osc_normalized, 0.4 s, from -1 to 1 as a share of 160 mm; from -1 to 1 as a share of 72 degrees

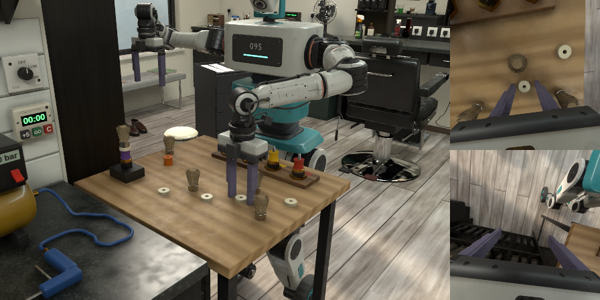R 256 -422 180, 0 0 -100, 0 100 0, 128. L 563 239 15, 0 0 -100, 8 100 0, 54. Base. Camera 1379 803 542, -74 -56 -37, -61 80 0

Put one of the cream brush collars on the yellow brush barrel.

[0.000, 0.000, 0.000, 0.000, 0.000, 0.000, -1.00, 0.000, 0.000, 0.000, 0.000, 0.000, 0.000, 0.67, 0.000, 0.000, 0.000]
